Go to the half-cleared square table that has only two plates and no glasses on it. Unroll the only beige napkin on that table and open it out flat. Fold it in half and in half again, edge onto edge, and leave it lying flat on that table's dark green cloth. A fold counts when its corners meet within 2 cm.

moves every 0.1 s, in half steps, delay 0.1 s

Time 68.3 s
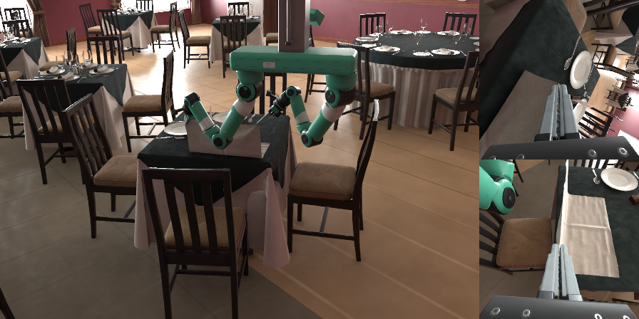C525 R519707782431569519527501596001e582709737 L425710809476569568460429558002e475711750

hold
hold
hold
hold
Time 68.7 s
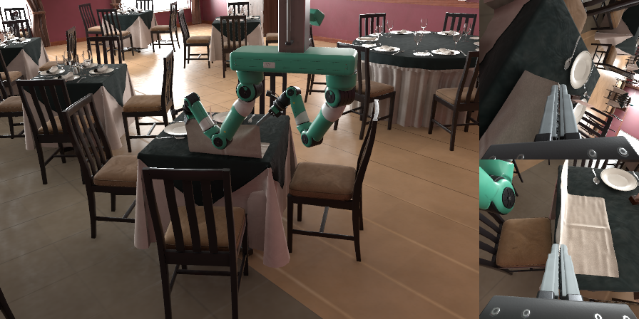C525 R519707782431569519527501596001e582709737 L425710809476569568460429558002e475711750

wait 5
R509514532498504491500 L509510535492506497500
R519530563497508484500 L517520570485514495500
R526544589494510478500 L524530599479520495500
R528550595496510480500 L528538606479522495500
R531558593495508483500 L528546601483520496500
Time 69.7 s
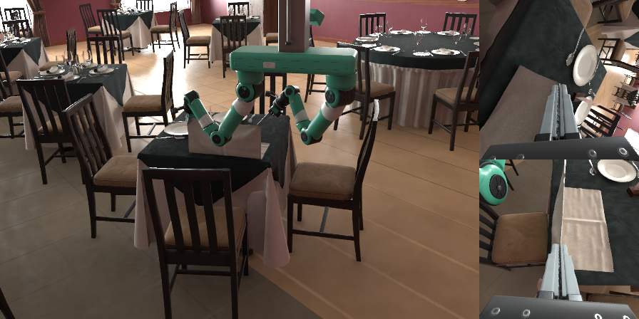C525 R521711790436574520530501595001e582706741 L427713818481574564462434565002e473709756

R532564590498506489500 L530552597489520499500
R529568587 L529560590494518500500
R526568581 L526566584499516501500
R525572574 L524572575500514500500
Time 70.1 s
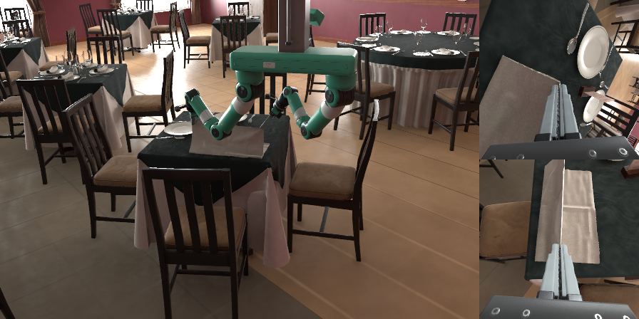C525 R526721806443579520533501594001e583702747 L432721834490580560469441574002e474705765

R524574572 L524574569500512500500
R521572569 L522574566500512500500
R522568566 L519570563501510501500
R519564561500504500500 L518566562501510501500
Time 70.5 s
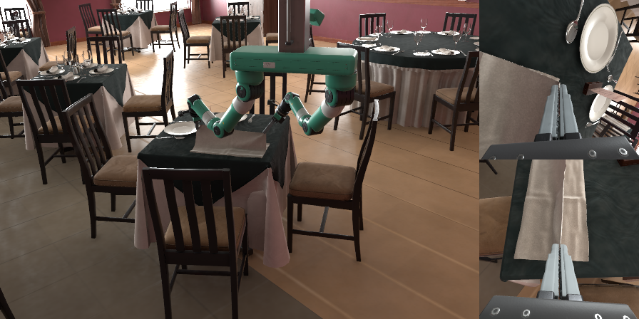C525 R530733818443580520533501594001e586699751 L436733846495580560475441577002e477705768

R519562558500508500500 L516562558501508501500
R516560558501510499500 L515560556501508501500
R517556555501510499500 L512556553501508501500
R512540540501508499500 L508540536
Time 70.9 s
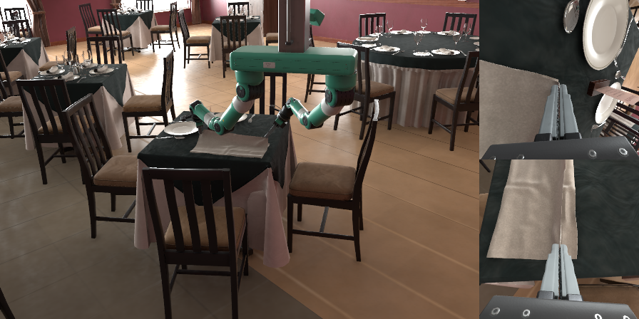C525 R533744827443580521536501593001e586693757 L439744856498580560479441578002e477702773

hold
L501506504500500500500
hold
hold
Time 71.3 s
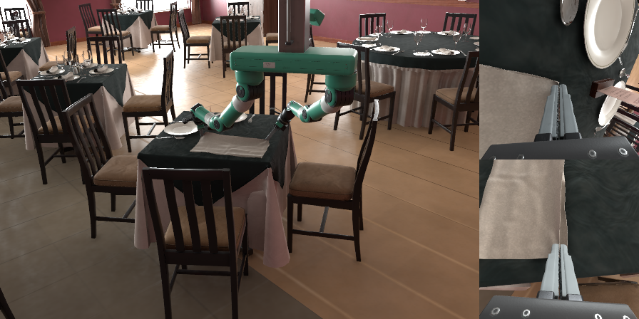C525 R534749832444580523539500592001e586687762 L440749861499580560482440578002e477700776

hold
hold
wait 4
R505510509504510507500 L503508516500506503500
R509518519506518513500 L508516530500512506500
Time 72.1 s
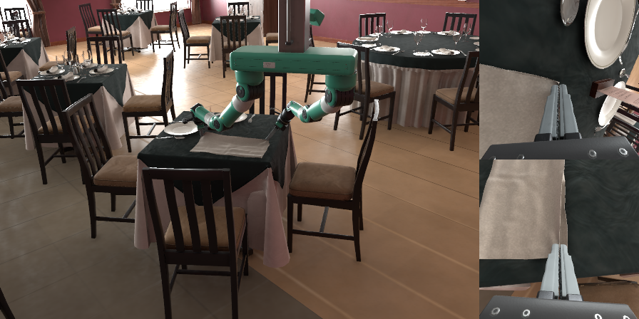C525 R534749832444580523539500592001e586687762 L440749861499580560481441578002e477700776

R511526525506526513500 L510520539500514506500
R510526526505526509500 L512522538501512504500
R507526523502526506500 L509522535501508501500
R506524519501524501500 L508522527
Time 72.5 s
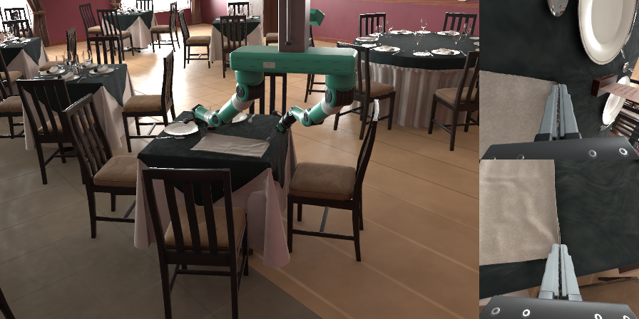C525 R536753836443575533551501586001e588691759 L441752867502580560489440579002e475695780

R505518514501518501500 L505516517500502500500
hold
hold
hold
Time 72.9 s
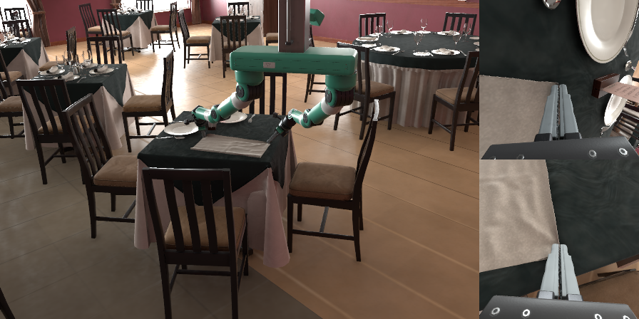C525 R537755838446574539559501581001e587691759 L442755870502580560490440579002e474689784

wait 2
R504500507500500500515 L501496507500500500514
R510500515500502500500 L500492516503500500500
R515498526503512503500 L501492528513494499500
R517496531505520506500 L502492536523490501500
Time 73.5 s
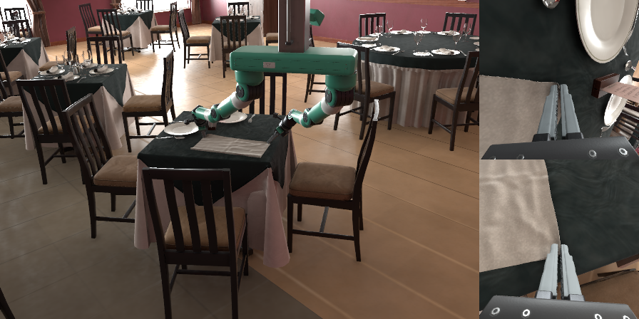C525 R537755839446574539559501581011e587690760 L442754871502579561490440579011e473688785

R511492528504522504500 L507492532521492505500
R506486522501518501500 L508484527513502512500
R500476516497512497500 L506474522502514520500
R497468511495506494500 L502466514493526525500
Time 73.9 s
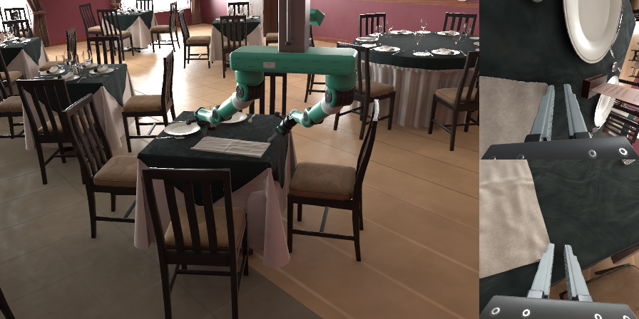C525 R539754843449572546567501574016e587690760 L443753876498573568489432572016e476690785

R497468503493502493500 L502468506490532528500
R497470497493498493504 L501470499490536531505
R498474491495498494500 L503474495491536529500
R498476486495496494503 L505476490493538531504
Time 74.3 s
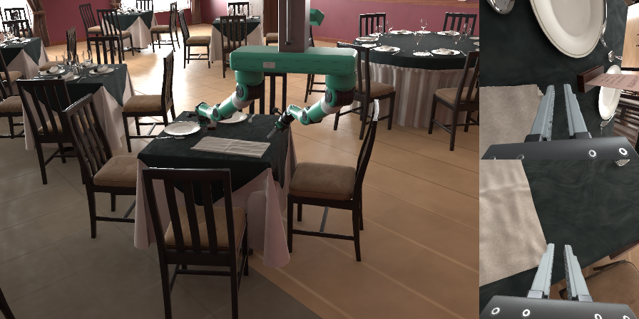C525 R539749845452576545569501572016e586689760 L444748878498575566511435575016e476689786

R498478480496496496500 L508478488494538529500
R497478476496494496500 L508480485494540529500
R499480472497492497500 L509482484494540527500
R499480469497492497504 L510482481496540525504
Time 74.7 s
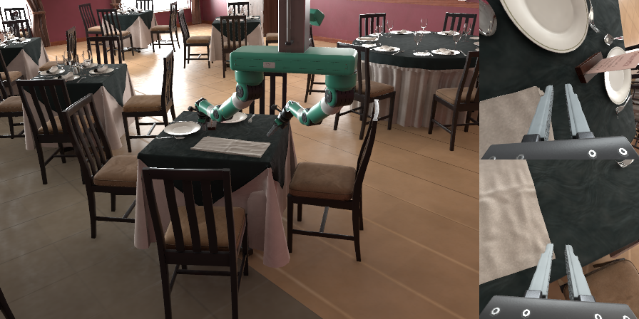C525 R539745842454578542567500574019e586691759 L445744876499578563538442572020e477690785

R499484463497492497500 L511484477497540527500
R500486460497490497507 L513488472497540527507
R500488457499490499500 L512490471497540527500
R498490456499488499503 L512492468499540525503
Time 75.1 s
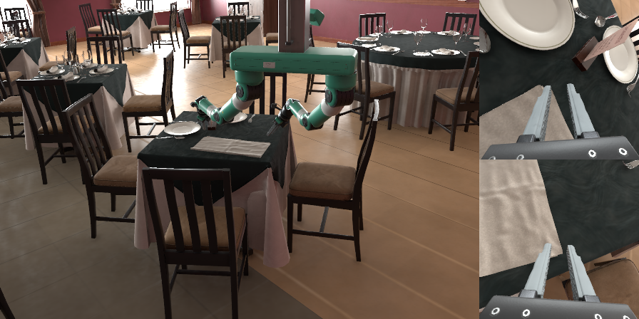C525 R538742836453579539564500577026e586695755 L446741872501579561562452561027e478694783

R499492453499488499500 L512492468500540527500
R500494452499488499500 L513496467500538524500
R499498463 L510498475502528517500
hold
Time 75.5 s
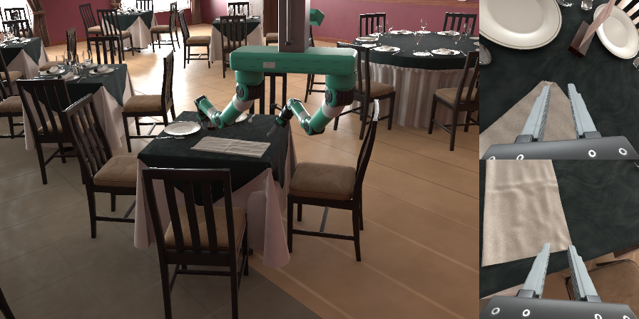C525 R538741829451580535559500581029e587700751 L448740867503580560581463545030e479698779

L502500496500506503500
hold
hold
hold
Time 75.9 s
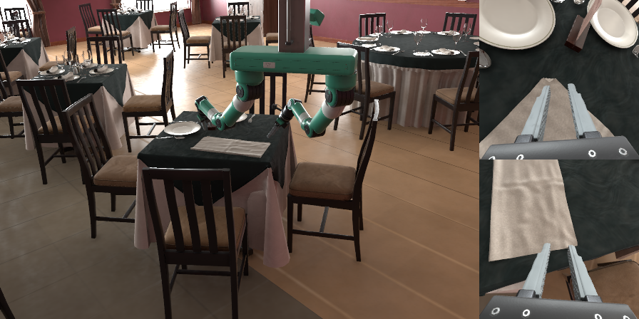C525 R538741826451580534557500582029e588702749 L449739865504580561586466539030e479699778

R493502477500494500500 L501510510504508510497
R483504454500490500500 L502520520506518522504
R477506432501486501500 L504532529505524530500
R475508426500486503500 L504540531505526533507
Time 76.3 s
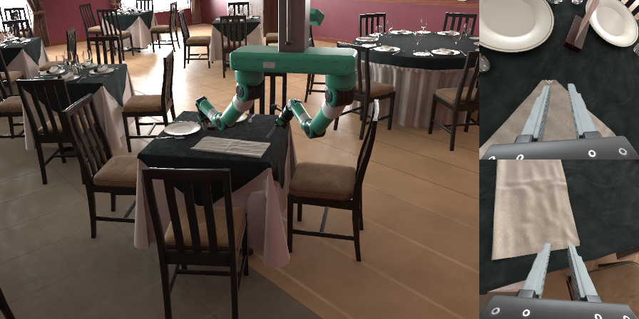C525 R537741823450580533555500583029e588703747 L449741867502579561588470536024e480699778

R475508426499486501500 L502548533505522530500
R473508428499486501500 L498552531504516523500
R475508426500484500500 L496548525503510513500
R475508426500484500500 L493540517
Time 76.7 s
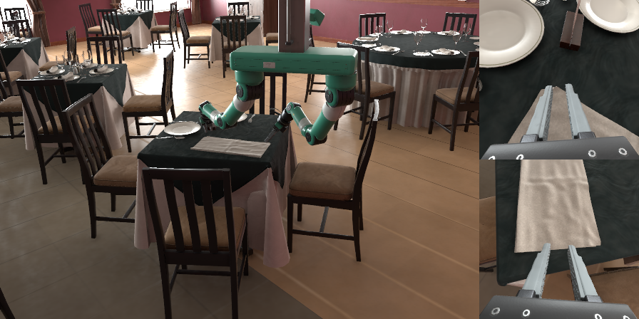C525 R533742811447580529549500587029e588709740 L449748872498577563596484523021e481698781

R475508426500484500500 L492528512
R473508425499484501500 L490520509
R475508426499486501500 L488512511
R476508431499486501500 L487510509
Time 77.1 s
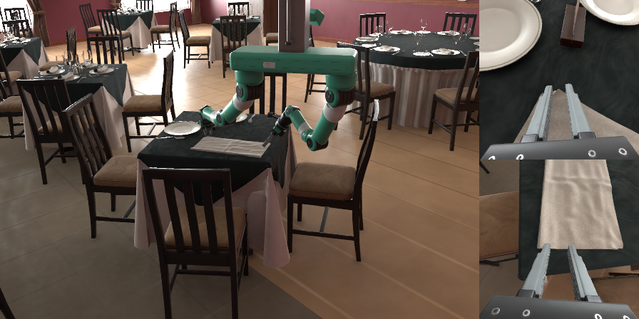C525 R529743799445580525541500591029e588713733 L448754875497577564597487520021e480695783

R483506451500490500500 L488510508
R489502472 L493510504
hold
hold
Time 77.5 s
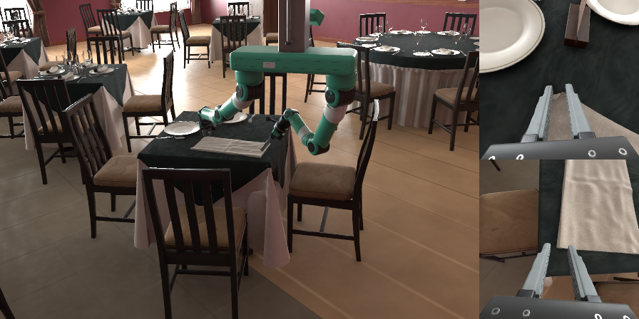C525 R525744790443579521535500594029e589715728 L446756876497577564597487520021e478690786

hold
hold
L499482501500498500500
L501462499500498500504
L511438482499500499500
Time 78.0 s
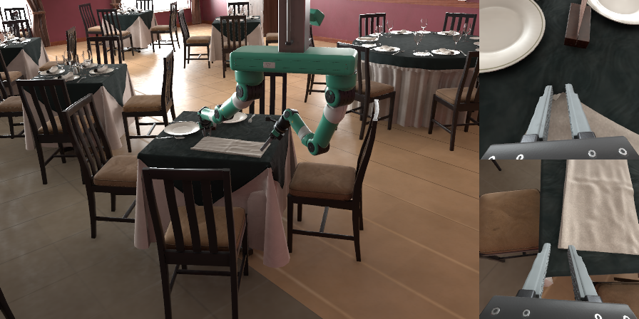C525 R525744789443579521535500594029e588715728 L446755876497577564597487521021e478690786

L522424459496502496510
L537426433493508493500
L543440419492512491500
L535464437493512493500
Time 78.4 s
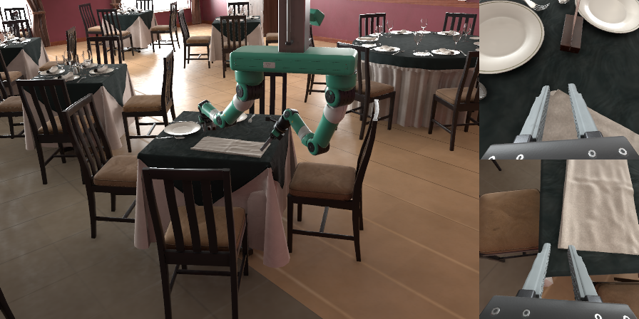C525 R525744789443579521535500594029e588715728 L449744871499578563597485520031e481698780

L521484463
L508496488
R501500501
L500500500499500499500
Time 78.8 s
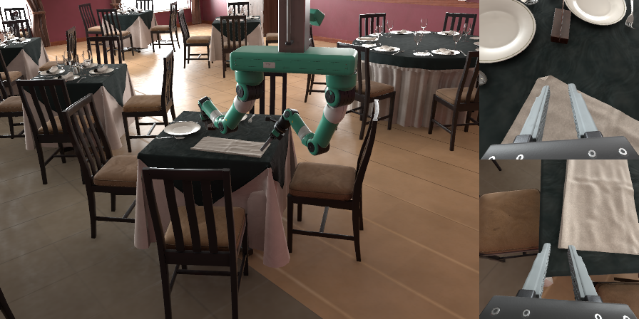C525 R525744789443579521535500594029e588715728 L453740863504579561597483516031e482703775

hold
L500500500
hold
hold
R496500514499498499500 L480502478498506504495
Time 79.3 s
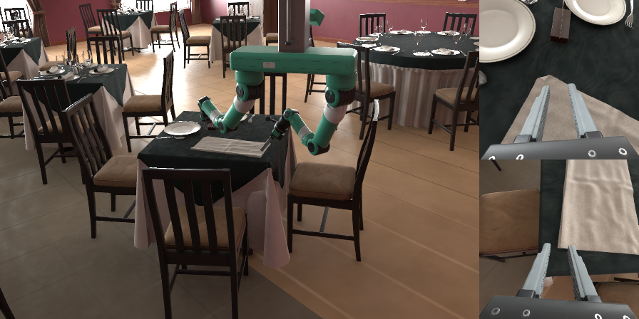C525 R525744790443579521535500594029e589715728 L453740863504580560597483516031e482703776

R494502529499498496500 L459502454495512510489
R492502542498498494500 L442506434495516512500
R492504548498498494500 L436510428495518515493
R493508546498498494500 L438516427494518514500
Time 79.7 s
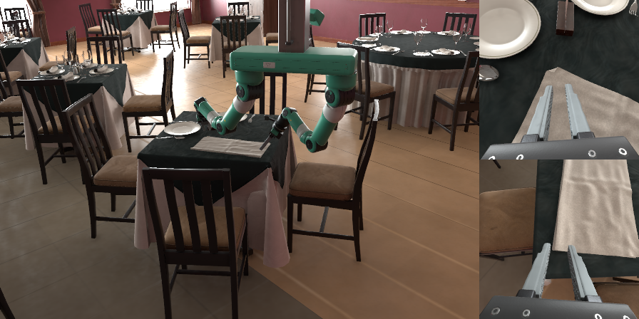C525 R524745794445581519534500594029e587713731 L447740856504581559599488510015e480703773

R493512546498498494500 L439522428494518514495
R495518545500498494500 L440530433494518514500
R493524541500498494500 L444540437495516512500
R495532534 L458554449495512510500
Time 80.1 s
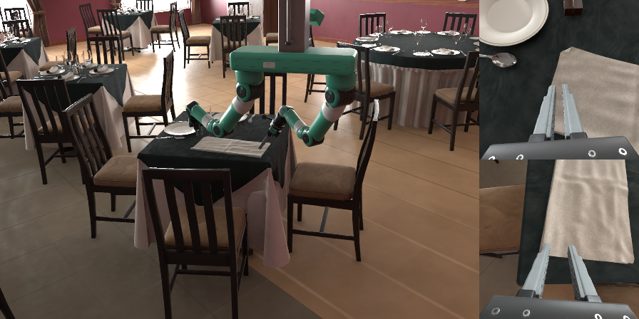C525 R523747802447583518532501595029e584708739 L437744844503583556600496500010e476704768

R496540522 L471560464497508505500
R499544511500500497500 L486558481
R500542506 L493548493499502501503
R501530501 L497530497
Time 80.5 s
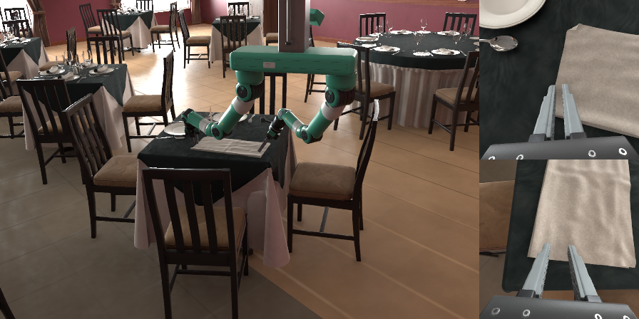C525 R523753805448584517532500595029e583706742 L432753838504584554600499495010e474705765

R500516500500500500500
hold
L500502500500500500503
L500500500500500500503
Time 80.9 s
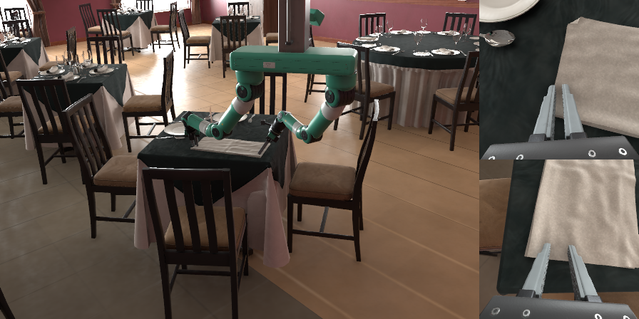C525 R523756806448584517532500595029e583706742 L432756838503584554600499495010e474705764

L500500500500500500503
L500500500500500500496
L500500500
hold
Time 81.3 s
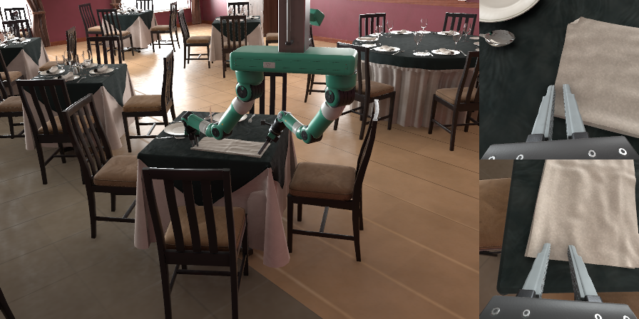C525 R523756806448584517532500595029e583706742 L432756838503584554600499495010e474705764

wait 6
R500502500 L500504500
hold
L500504500
R500502497 L499502496
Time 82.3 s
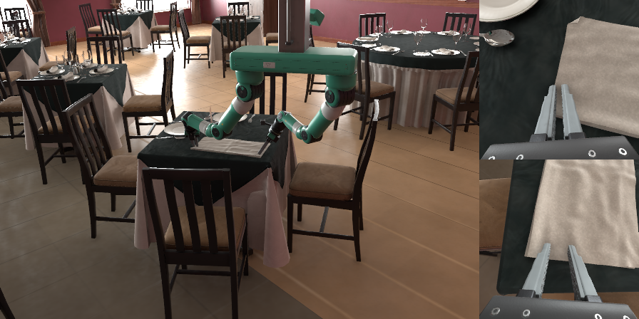C525 R523756806448584517532500595029e583706742 L432756838503584554600499495008e474705764

R498502494 L498502491
R496502490 L497504487
R495502488 L495504486
R497502487 L494504484
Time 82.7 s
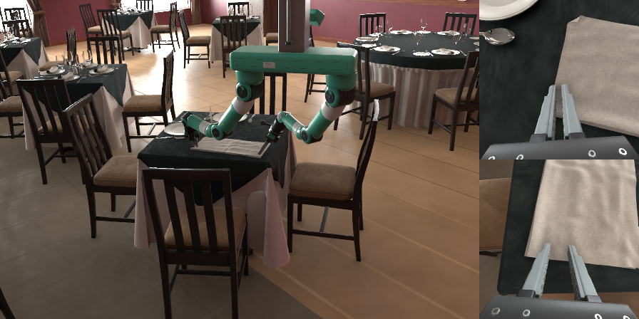C525 R522757805448584517532500595029e583706741 L432757837503584554600499495008e474706764

R497502487 L495504483
R497502487 L494504481
R497502487 L496506480
R498502489 L497506484
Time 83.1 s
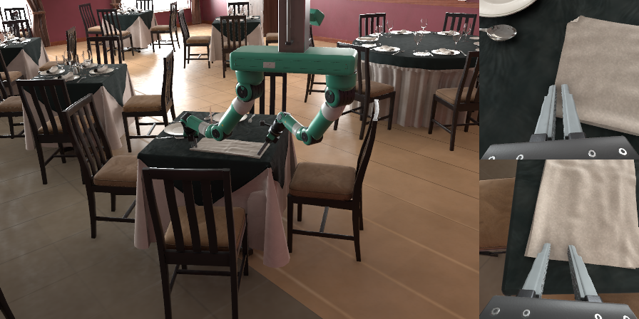C525 R522757803448584517532500595029e583707740 L430757835503584554600499495008e474706762

hold
hold
hold
R503484500 L503486497499500501500
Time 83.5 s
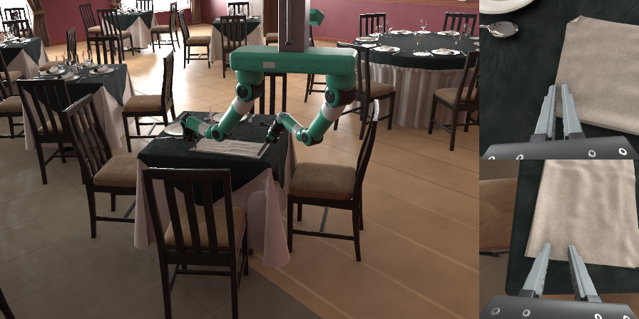C525 R521757802448584517532500595029e583708739 L430757833503584555600499495008e474707762

R504466507 L505468503498504504506
R514456533501504504500 L514458528499514511500
R523462559502508506500 L524460554500524518509
R532474578502512509500 L531472571500534521500
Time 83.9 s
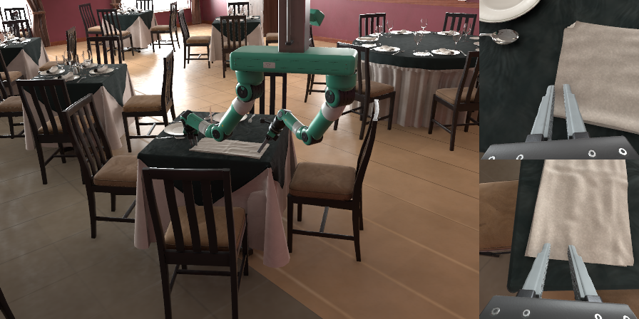C525 R522752804448583518533500595029e583707740 L431752835502584554600503491019e474707762

R536484583502512509500 L537482577500536524505
R536490586504514510500 L534490577501538526500
R535494587505514509500 L534494580504538526504
R536500586505514509500 L532500578505536527500
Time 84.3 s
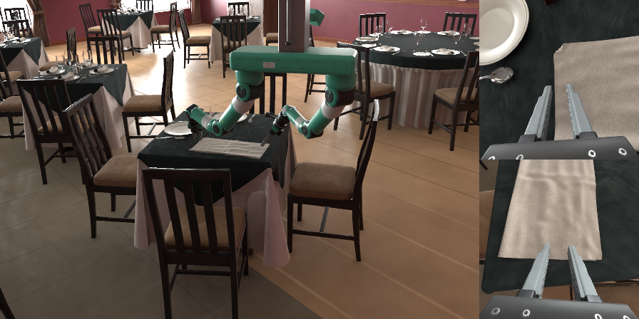C525 R528749818445580523539501592029e585702747 L437749848502584554594517471028e475703769

R533506583505514509503 L531504580510534526504
R531512583505514509500 L528510580513534526500
R528514577505512509500 L525512577514532525500
R519510555505510506495 L518510553512522519500
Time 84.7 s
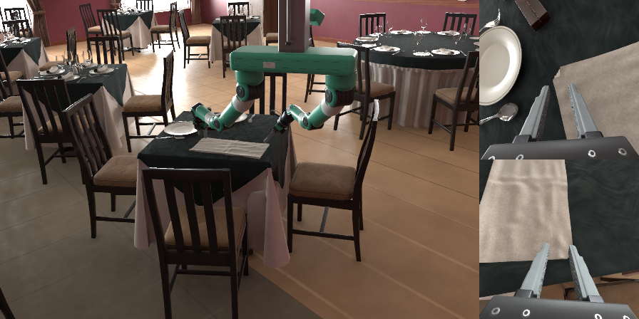C525 R533750832443577529546501589032e587695756 L442750861501582558583532454032e477699776

R512506529
hold
hold
hold
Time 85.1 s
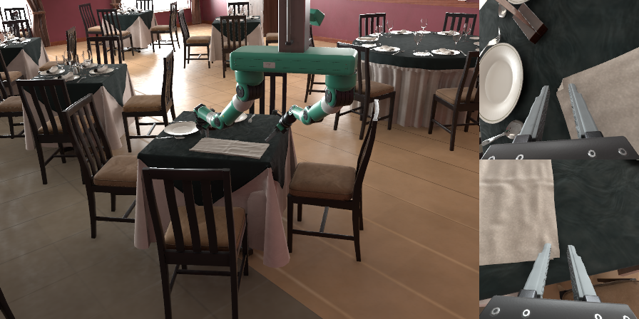C525 R536751837442575532549500587027e587688761 L443751866500579561577539449032e478698779

hold
L500500500
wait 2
R500510506500512500500 L498506507500490492500
R502518509499522499500 L498512513500480484500
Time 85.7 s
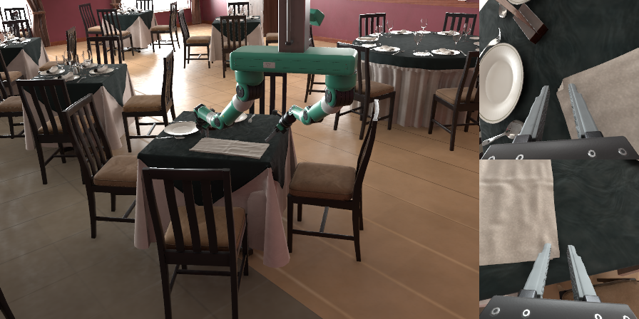C525 R536751837442575533549500587027e587688761 L443751866500579561577539450032e478698779

R501524507499522499500 L498516513501478483500
R502522506 L497518511501484489500
R501518501 L495516507
R501514501500502500500 L494510508
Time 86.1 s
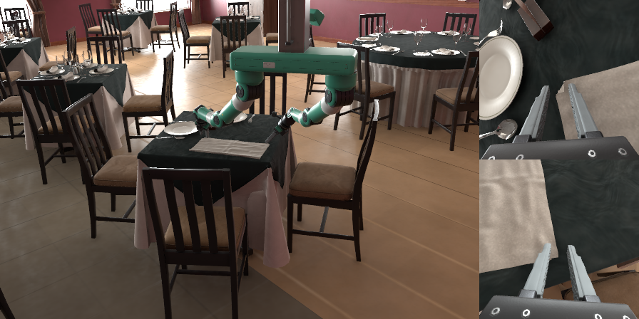C525 R536755838446575538558500582027e586690759 L443753868500579561584533458032e477696781

L490504509
R500506500 L488500511
L490498509499502501500
L492496509500506503500
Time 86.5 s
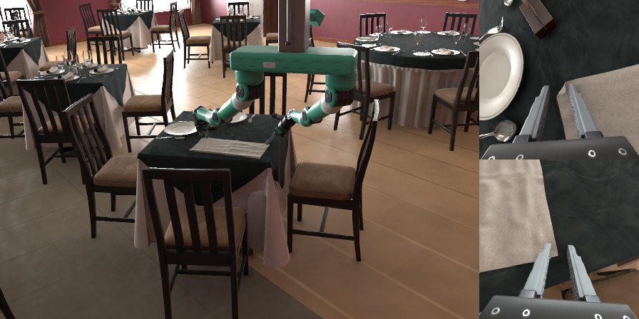C525 R536756838447575538558500581027e586689760 L442754869500579561585532459032e475692783

L497494508500510508500
L500490508499514511500
L502490509499518514500
L501492510499522517500
